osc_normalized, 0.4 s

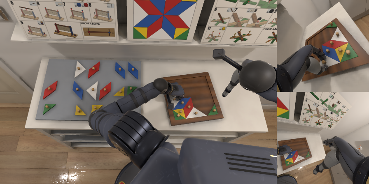R 433 86 465, 0 0 -100, 100 0 0, 96, tips 15 -12 123, 21 106 124, 4 106 125, -13 107 122, -28 104 102. L 446 245 37, 0 0 -100, -85 52 0, 22, tips 15 -28 124, 23 -65 125, 6 -66 125, -10 -41 65, -21 -40 59. Base. Camera -24 141 1057, 33 25 -91, 65 -76 3

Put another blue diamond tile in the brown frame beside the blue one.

[0.000, 0.000, 0.000, 0.000, 0.000, 0.000, -1.00, 0.000, 0.000, 0.000, 0.000, 0.000, 0.000, 0.000, 0.000, 0.000, 0.000, 0.000, 0.000, 0.000, 0.000, 0.000, 0.003, 0.003, 0.058, 0.000, 0.000, 0.007, 0.53, 0.000, 0.000, 0.000, 0.000, 0.000, 0.000, 0.000, 0.007, 0.000, 0.000, 0.000, 0.000, 0.000, 0.000, 0.000, 0.000, 0.000, 0.000]
